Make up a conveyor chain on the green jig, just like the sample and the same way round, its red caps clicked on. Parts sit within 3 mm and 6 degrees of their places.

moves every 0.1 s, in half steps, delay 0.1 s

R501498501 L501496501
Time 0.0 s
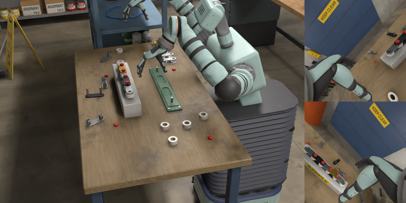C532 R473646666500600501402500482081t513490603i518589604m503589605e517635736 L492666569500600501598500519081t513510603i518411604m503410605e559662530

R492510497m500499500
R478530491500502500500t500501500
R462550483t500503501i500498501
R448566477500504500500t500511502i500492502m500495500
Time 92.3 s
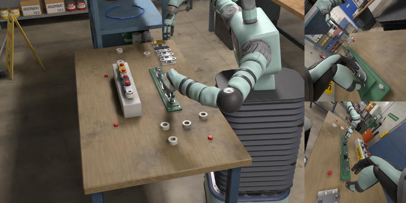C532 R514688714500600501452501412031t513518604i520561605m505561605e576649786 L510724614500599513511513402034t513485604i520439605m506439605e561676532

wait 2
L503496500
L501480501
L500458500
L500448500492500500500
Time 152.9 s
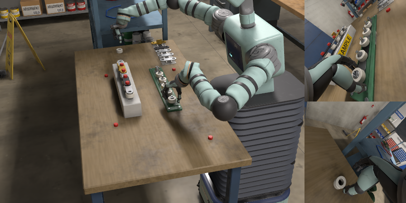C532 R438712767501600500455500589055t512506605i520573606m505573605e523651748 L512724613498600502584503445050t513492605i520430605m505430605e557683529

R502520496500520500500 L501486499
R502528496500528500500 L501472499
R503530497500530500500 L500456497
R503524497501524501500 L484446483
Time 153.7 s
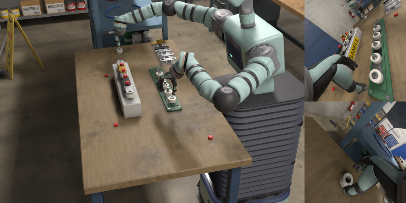C532 R438721766501600500480500598055t512506605i520573606m505573605e517658741 L505709607498600502584503445050t513492605i520430605m505430605e557671527

L463458464500500497500
L472476474
L485488484
L495494491
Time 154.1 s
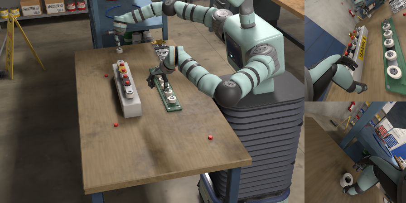C532 R438721766501600500480500598055t512506605i520573606m505573605e517658741 L496701599501600501584500445050t513492605i520430605m505430605e558666526

hold
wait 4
R503496497
hold
hold
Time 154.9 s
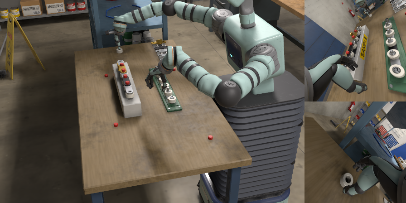C532 R438721766501600500479500598055t512506605i520573606m505573605e517658741 L495700598500600501584500445050t513492605i520430605m505430605e558666526

R507502499t500502500i500498500m500497500
R510510499i499500500m500499500
R507518499t501507500i499497500m500496500
R504524499t500503500i500497500
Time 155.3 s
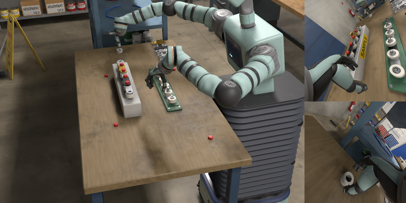C532 R438723766501600500479500598052t512507605i520572606m505572605e517658741 L495700598500600501584500445050t513492605i520430605m505430605e558666526

R504522499t500505500m500496500
R504514499t500499500i500499500m500499500
Rt500499500i500499500
hold
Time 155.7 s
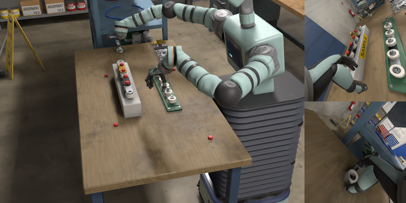C532 R438728766501600500480500598046t513511605i520570606m505568605e517661741 L495700598500600501584500445050t513492605i520430605m505430605e558666526

Rt500502500i500498500m500497500
Rt500505500i500495500m500495500
Rm500495500
Rt500505500i500495500m500495500
Rt500504500i500494500m500495500
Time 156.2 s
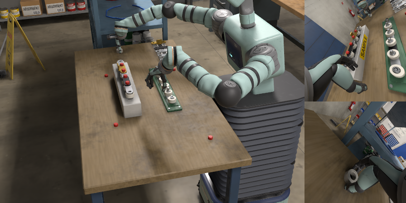C532 R439728766501600500480500598039t513513605i520565606m505564605e517661741 L495700598500600501584500445050t513492605i520430605m505430605e558666526

Rt500504500i500494500m500495500
Rt500499500i500497500m501497500
Rt500506499i500497499m500498499
Rt501514497i499495498m500496498
